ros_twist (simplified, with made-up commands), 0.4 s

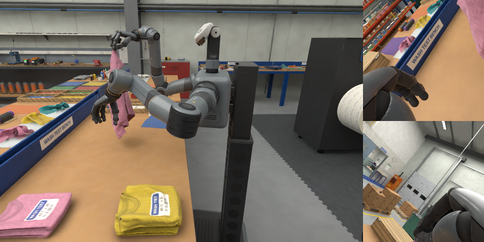R 559 -37 556, 44 48 -76, 51 56 65, 0, tips 19 48 121, 24 55 125, 6 51 122, -14 43 56. L 488 258 263, 0 0 -100, -94 34 0, 62, tips 17 -7 123, 27 -86 125, 6 -87 125, -16 -86 121. Base. Camera 29 1125 606, 14 -93 -35, -99 -15 1

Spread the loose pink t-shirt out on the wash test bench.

right_twist: {linear: {x: -0.018, y: 0.043, z: 0.100}, angular: {x: 0.12, y: -0.10, z: 0.10}}
right_gripper: {position: 0.000}
right_thumb: {thumb_x: 0.000, thumb_y: 0.000, thumb_z: 0.000}
right_index: {index_x: 0.000, index_y: 0.000, index_z: 0.000}
right_middle: {middle_x: 0.000, middle_y: 0.000, middle_z: 0.000}
right_ring: {ring_x: 0.000, ring_y: 0.000, ring_z: 0.000}
left_twist: {linear: {x: 0.000, y: 0.000, z: 0.000}, angular: {x: 0.00, y: 0.00, z: 0.00}}
left_gripper: {position: 0.063}
left_thumb: {thumb_x: 0.000, thumb_y: 0.000, thumb_z: 0.000}
left_index: {index_x: 0.000, index_y: 0.000, index_z: 0.000}
left_middle: {middle_x: 0.000, middle_y: 0.000, middle_z: 0.000}
left_ring: {ring_x: 0.000, ring_y: 0.000, ring_z: 0.000}
cmd_vel: {linear: {x: 0.000, y: 0.000}, angular: {z: 0.000}}
